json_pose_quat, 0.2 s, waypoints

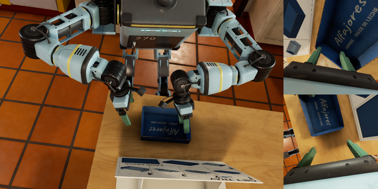R 491 -140 109, 13 29 -95, 98 -16 9, 102. L 528 90 51, 45 20 -87, -88 -5 -46, 60. Base. Camera 982 -192 942, -56 11 -82, 6 99 9
{"right": {"position": [0.491, -0.140, 0.109], "rotation": [0.066, -0.747, -0.646, -0.146], "gripper": 0.102}, "left": {"position": [0.528, 0.090, 0.051], "rotation": [0.230, -0.718, 0.649, -0.103], "gripper": 0.060}, "base": [0.000, 0.000, 0.000]}

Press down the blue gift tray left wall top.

{"right": {"position": [0.489, -0.148, 0.109], "rotation": [0.106, -0.735, -0.652, -0.153], "gripper": 0.103}, "left": {"position": [0.529, 0.094, 0.051], "rotation": [0.264, -0.718, 0.637, -0.095]}}
